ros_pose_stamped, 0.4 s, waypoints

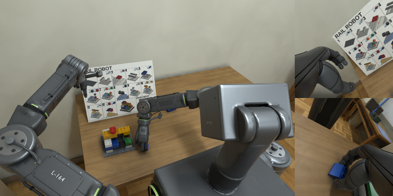R 440 20 18, 0 0 -100, -89 46 0, 33, tips 13 16 105, 20 62 105, 5 62 106, -8 34 55, -18 33 50. L 618 240 288, 0 0 -100, -100 0 0, 41, tips 13 -13 105, 20 -67 105, 5 -66 106, -8 -34 56, -18 -33 50. Base. Camera -57 245 789, 70 -32 -64, -38 -92 4
right_pose: {position: {x: 0.4397, y: 0.0200, z: 0.0178}, orientation: {x: 0.519, y: -0.855, z: 0.000, w: 0.000}}
right_gripper: {position: 0.0333}
right_thumb: {thumb_x: 0.0127, thumb_y: 0.0160, thumb_z: 0.1048}
right_index: {index_x: 0.0201, index_y: 0.0616, index_z: 0.1055}
right_middle: {middle_x: 0.0051, middle_y: 0.0623, middle_z: 0.1055}
right_ring: {ring_x: -0.0080, ring_y: 0.0337, ring_z: 0.0553}
right_little: {little_x: -0.0179, little_y: 0.0330, little_z: 0.0498}
left_pose: {position: {x: 0.6184, y: 0.2401, z: 0.2885}, orientation: {x: 0.707, y: -0.707, z: 0.002, w: 0.002}}
left_gripper: {position: 0.0413}
left_thumb: {thumb_x: 0.0130, thumb_y: -0.0126, thumb_z: 0.1048}
left_index: {index_x: 0.0201, index_y: -0.0665, index_z: 0.1053}
left_middle: {middle_x: 0.0054, middle_y: -0.0664, middle_z: 0.1056}
left_ring: {ring_x: -0.0084, ring_y: -0.0336, ring_z: 0.0556}
left_little: {little_x: -0.0178, little_y: -0.0327, little_z: 0.0497}
base: {forward: 0.0000, left: 0.0000, turn_left: 0.000}

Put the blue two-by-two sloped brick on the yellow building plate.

right_pose: {position: {x: 0.4403, y: 0.0202, z: 0.0300}, orientation: {x: 0.523, y: -0.853, z: 0.000, w: -0.001}}
right_gripper: {position: 0.0137}
right_thumb: {thumb_x: 0.0126, thumb_y: 0.0182, thumb_z: 0.1049}
right_index: {index_x: 0.0203, index_y: 0.0569, index_z: 0.1057}
right_middle: {middle_x: 0.0051, middle_y: 0.0586, middle_z: 0.1056}
right_ring: {ring_x: -0.0081, ring_y: 0.0338, ring_z: 0.0548}
right_little: {little_x: -0.0177, little_y: 0.0326, little_z: 0.0494}
left_pose: {position: {x: 0.6187, y: 0.2394, z: 0.2886}, orientation: {x: 0.705, y: -0.710, z: -0.002, w: 0.001}}
left_gripper: {position: 0.0426}
left_thumb: {thumb_x: 0.0132, thumb_y: -0.0126, thumb_z: 0.1049}
left_ring: {ring_x: -0.0084, ring_y: -0.0337, ring_z: 0.0559}
left_little: {little_x: -0.0176, little_y: -0.0326, little_z: 0.0497}
base: {forward: -0.0001, left: -0.0001, turn_left: 0.001}
